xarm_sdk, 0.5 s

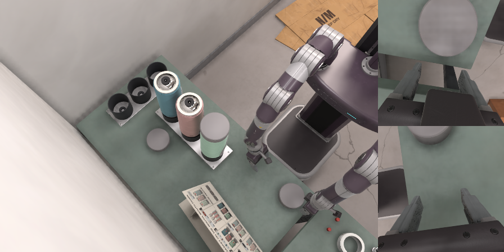R 452 -69 80, -1 42 -91, 100 0 -1, 72. L 452 215 91, -1 0 -100, -100 0 1, 72. Base. Camera 909 -19 1574, -22 -27 -94, -71 70 -4
right.set_servo_cartesian([451.6, -68.6, 79.9, -179.5, -24.8, 90.1])
right.set_gripper_position(651)
left.set_servo_cartesian([452.2, 214.5, 90.5, 179.6, 0.1, -90.0])
left.set_gripper_position(650)
base.move(0.0, 0.0, 0.0)

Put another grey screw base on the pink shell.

right.set_servo_cartesian([451.7, -68.2, 41.3, -180.0, -24.8, 90.0])
left.set_servo_cartesian([452.6, 214.1, 50.0, 180.0, 0.2, -90.1])
base.move(-0.1, 0.3, 0.0)
